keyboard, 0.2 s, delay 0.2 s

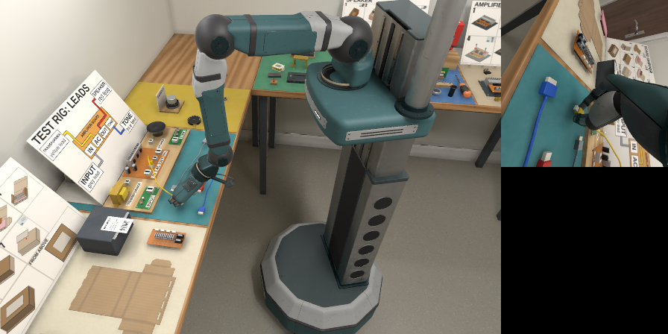R -252 889 774, -41 84 35, -65 0 -76, 4, tips 15 32 124, 16 58 126, 7 44 72. Base. Camera 1711, -1 69 72, 100 2 0

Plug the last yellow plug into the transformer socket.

> a2 w6 k2 e3 l2 x4
